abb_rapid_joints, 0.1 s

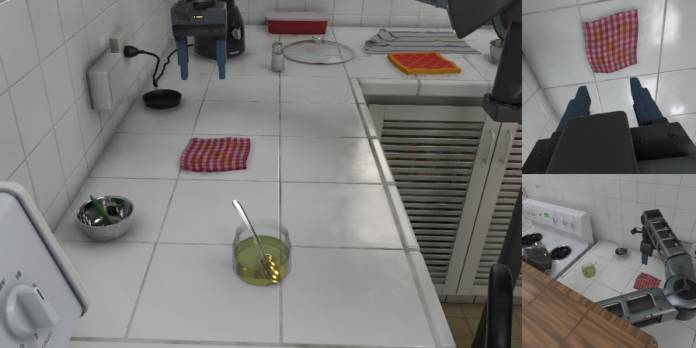R joints 53 94 -83 95 96 -98 130, 864 -83 1101, -2 0 -100, -100 -5 2, 59. Torso joints 366. Camera 730 860 1432, 2 -86 -51, -100 -3 1
MoveAbsJ [52.6,94.1,-82.7,94.8,95.5,-97.5,130.2], vmax, fine, tool0;
g_MoveTo 59.3;
Set_torso [366.3];

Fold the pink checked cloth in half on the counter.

MoveAbsJ [51.2,91.2,-86.0,91.5,92.8,-95.4,129.8], vmax, fine, tool0;
g_MoveTo 43.0;
